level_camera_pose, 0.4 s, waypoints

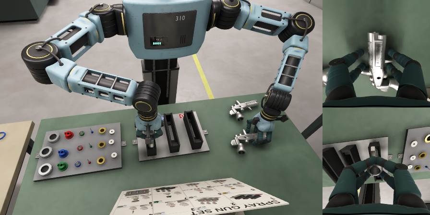R -40 588 369, -1 99 10, -100 -1 -6, 0, tips 20 -6 127, 19 4 129, -19 13 130, -19 -19 131. L 423 713 435, 0 100 -8, 7 -8 -99, 50, tips 19 33 131, 19 -34 131, -19 -33 131, -19 33 131. Base. Camera 715, 1 77 64, 100 -1 0
R490647342499599510400499494000t500500500i500500500m500500500r500500500 L606678359500600492507492401050t500500500i500500500m500500500r500500500 B500500500

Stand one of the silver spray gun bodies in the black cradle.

R490648343499599510400499494000t498519488i500464469m500462471r500545469
